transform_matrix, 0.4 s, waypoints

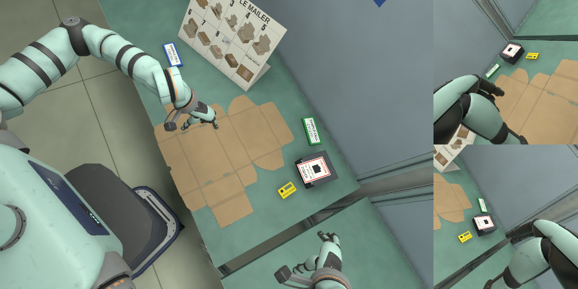R 356 -433 395, 0 0 -100, 100 0 0, 81, tips 13 -10 103, 18 89 104, 3 90 105. L 422 -27 288, -12 -1 -99, -78 62 9, 60, tips 13 11 103, 13 -88 104, 5 -36 62. Base. Camera 189 -204 971, 32 15 -94, 70 -70 12
right matrix: -0.002 1.000 0.003 0.356 1.000 0.002 0.001 -0.433 0.001 0.003 -1.000 0.395; gripper: 0.081; thumb: 0.013 -0.010 0.103; index: 0.018 0.089 0.104; middle: 0.003 0.090 0.105
left matrix: -0.618 -0.776 -0.123 0.422 -0.781 0.624 -0.013 -0.027 0.087 0.088 -0.992 0.288; gripper: 0.060; thumb: 0.013 0.011 0.103; index: 0.013 -0.088 0.104; middle: 0.005 -0.036 0.062
base: 0.000 0.000 0.000

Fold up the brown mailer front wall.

right matrix: -0.002 1.000 0.002 0.356 1.000 0.002 0.000 -0.433 0.000 0.002 -1.000 0.395
left matrix: -0.687 -0.723 0.075 0.413 -0.726 0.677 -0.121 0.082 0.037 -0.138 -0.990 0.174; thumb: 0.013 0.010 0.103; index: 0.013 -0.089 0.104
